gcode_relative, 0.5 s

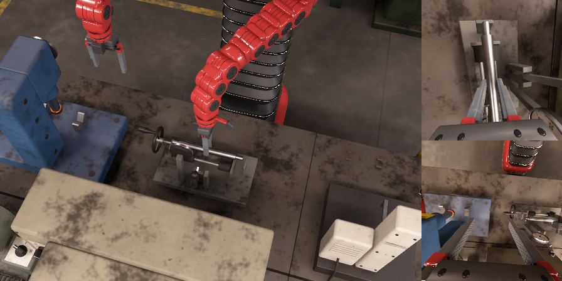R 644 -347 1217, 0 0 -100, 0 100 0, 80. L 710 -13 968, 17 7 -98, 98 0 17, 23. Camera 1424 194 2312, -48 -13 -87, -28 96 1

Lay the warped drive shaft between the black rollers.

T1 G91 G1 X0.1 Y0.3 Z0.0
T2 G91 G1 X1.2 Y-0.6 Z-29.5 A-0.1 B0.2 C0.1 S38.4
